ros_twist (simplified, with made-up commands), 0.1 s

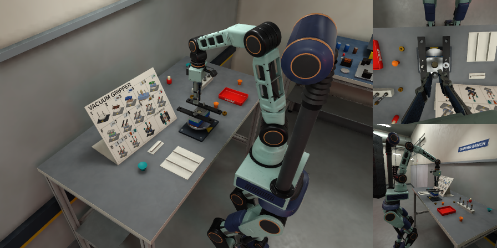R 439 -98 1031, 0 0 -100, -24 97 0, 20. Base. Camera -143 887 1857, 41 -63 -65, -84 -55 0

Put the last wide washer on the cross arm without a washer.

twist: {linear: {x: -0.041, y: -0.111, z: -0.015}, angular: {x: 0.03, y: -0.02, z: -0.60}}
gripper: {position: 0.000}
cmd_vel: {linear: {x: 0.000, y: 0.000}, angular: {z: 0.00}}
